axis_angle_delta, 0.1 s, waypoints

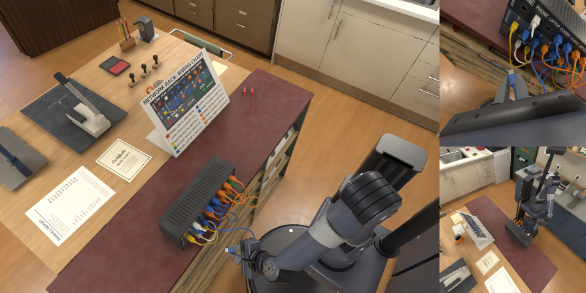R 298 -286 964, -5 -68 -73, -66 -52 54, 15. Base. Camera 574 -153 2005, -47 -33 -82, -58 82 0

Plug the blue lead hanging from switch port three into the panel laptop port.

position: -0.3 -0.3 2.5; rotation: -0.18 -0.84 -0.52 12.3; gripper: 0.0
base: 0.0 0.0 0.0
